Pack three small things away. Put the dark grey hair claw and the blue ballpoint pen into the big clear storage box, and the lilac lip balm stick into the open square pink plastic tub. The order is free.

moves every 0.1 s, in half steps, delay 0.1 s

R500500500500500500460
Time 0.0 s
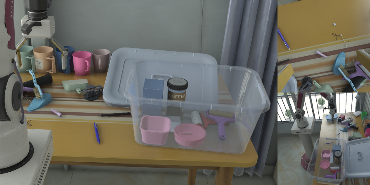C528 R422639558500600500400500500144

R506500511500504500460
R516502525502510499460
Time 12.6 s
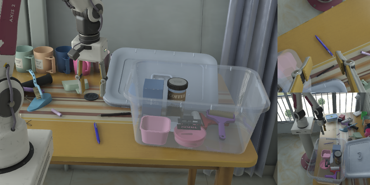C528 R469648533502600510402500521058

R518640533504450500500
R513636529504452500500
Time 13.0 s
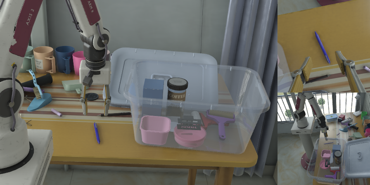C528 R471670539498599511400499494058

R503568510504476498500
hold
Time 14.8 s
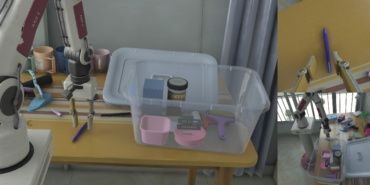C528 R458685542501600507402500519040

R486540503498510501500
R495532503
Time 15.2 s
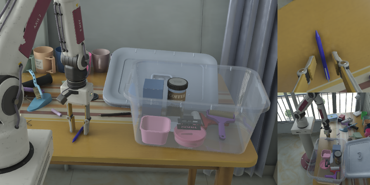C528 R456691543501600505403500525040

hold
hold
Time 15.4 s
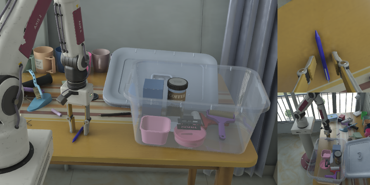C528 R456691543501600505403500525040

R500502500500500500460
hold
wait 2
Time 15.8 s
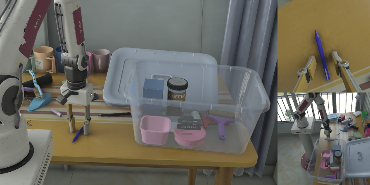C528 R456691543501600505403500525040

hold
hold
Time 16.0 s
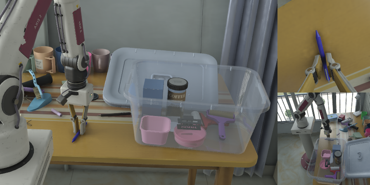C528 R456691543501600505403500525009

R502490499
R501472497
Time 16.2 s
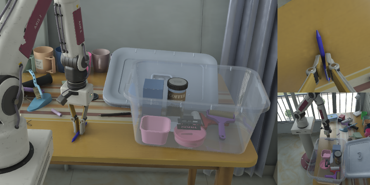C528 R456691543501600505403500525009

R500444496500506500500
R498414496500514500500
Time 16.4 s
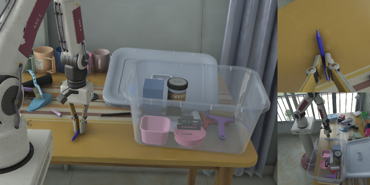C528 R456689543501600505403500525009

R499390494500524500500
R501370493498534501500
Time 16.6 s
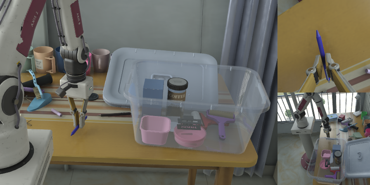C528 R456682542502600506404500529009

R508360493498540501500
R516356496498542501500
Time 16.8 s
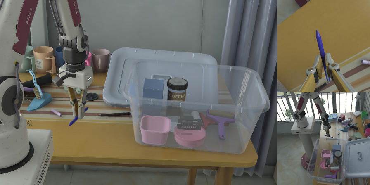C528 R456672542502600506408500538009

R528358496498542501500
R536360499498542501500
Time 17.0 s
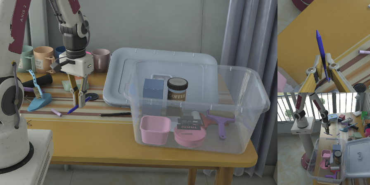C528 R457660541502600505413500548009

R552366499498544501500
R572376498498544501500
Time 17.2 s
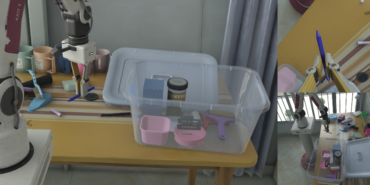C528 R460649541503600505419499558009

R595396494498544501500
R615422490498544501500
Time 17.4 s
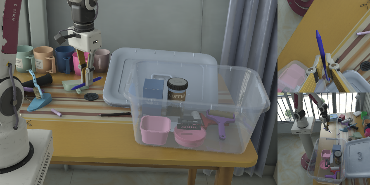C528 R465639541503600504426499568009

R631448486497542499500
R642472485497542499500
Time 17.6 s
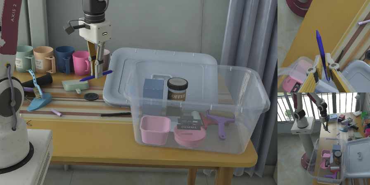C528 R475633540502600503435499576009

R645488483499542498500
R647496482501544497500
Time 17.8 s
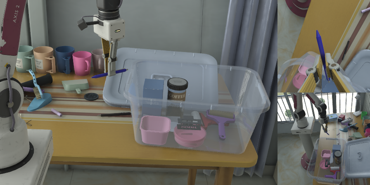C528 R486630539503600502444499583009

R649500481503544494500
R650502483504544491500
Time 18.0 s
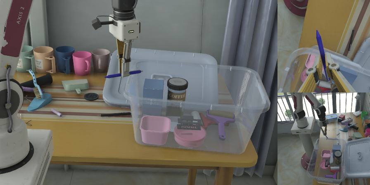C528 R497630538503600502455499589009

R650502483506542490500
R648502483508542489500
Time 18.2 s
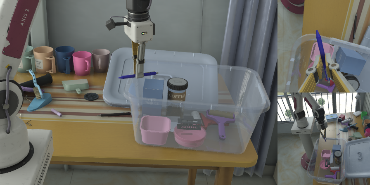C528 R509630536505600503466499594009

R649500481508542489500
R647500482509542488500
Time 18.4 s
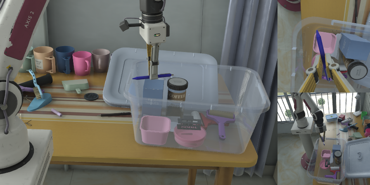C528 R521630535508600504477498597009

R645500483509542488500
R639502484509540488500
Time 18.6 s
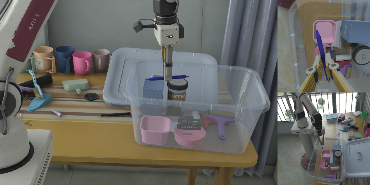C528 R533630533511599505488496599009

R622502486508534489500
R596502489508526489500
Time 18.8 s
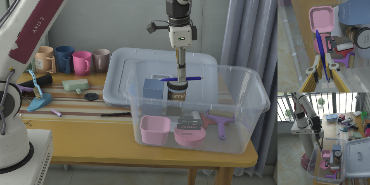C528 R544630532514599507499494600009

R564500493505518493500
R535500497503510494500
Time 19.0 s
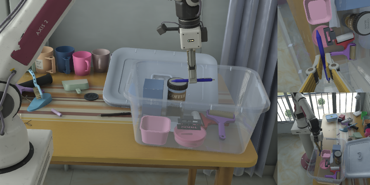C528 R551630531517598507506492599009

hold
hold
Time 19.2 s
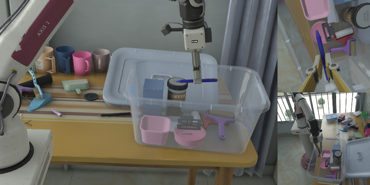C528 R554630531519598508509491599009

hold
hold
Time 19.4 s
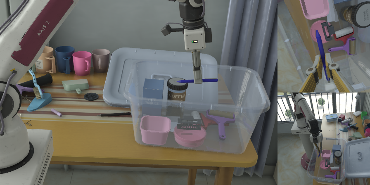C528 R554630531519598508509490599009

R501518502496498502500
R504542503493496504500
R506578503489494508500
